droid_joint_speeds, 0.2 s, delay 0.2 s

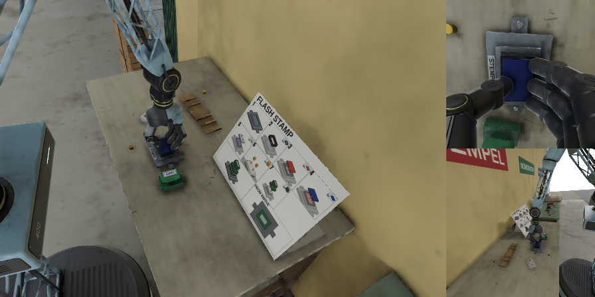R joints -37 38 -1 124 10 20 15, 474 312 859, -5 2 -100, 98 20 -4, 19, tips 0 -23 176, 30 19 178, 0 19 178, -30 19 178. Torso joints 555. Base. Camera 423 -394 1616, 24 62 -75, 96 -28 8

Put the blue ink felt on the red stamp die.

[-0.06, 0.01, -0.03, 0.02, 0.00, -0.06, 0.04, 0.98, 0.000, 0.000, 0.000, 0.000, 0.000, 0.000, 0.000, 0.000, 0.000, 0.000, 0.000, 0.000, 0.000, 0.000, 0.000, 0.00]
